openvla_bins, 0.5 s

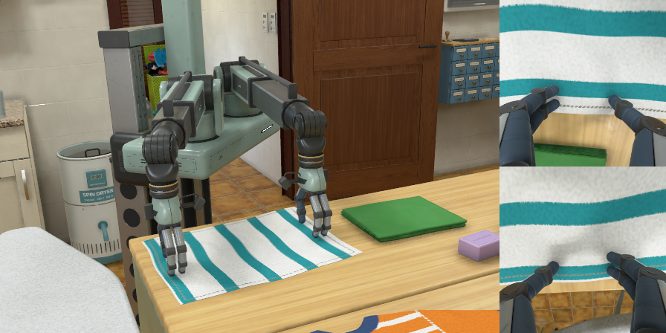R -169 199 1186, 5 96 28, 38 24 -89, 70, tips 0 -44 145, 12 43 146, -12 44 146. L 148 139 1331, 3 96 28, -38 -24 89, 73, tips 0 47 145, 12 -43 147, -12 -43 147. Camera 1404, -4 -95 -30

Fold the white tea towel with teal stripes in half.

128 128 128 128 128 128 142 128 128 128 128 128 128 128 126 128 128 128 128 128 128 128 87 128 111 127 128 139 127 128 139 127
